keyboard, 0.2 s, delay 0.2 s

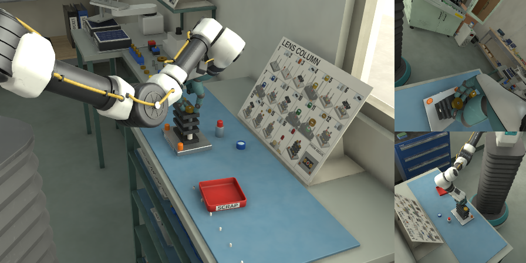R -14 582 1126, 0 100 0, -86 0 51, 23, tips 15 27 125, 24 64 126, 6 65 126, -10 42 56, -22 41 51. Base. Camera 1593, 1 51 86, 100 -1 0

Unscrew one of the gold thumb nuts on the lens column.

> s1 e23 z13 thumb 0 2 0 ring 0 -2 4 little 0 -1 3
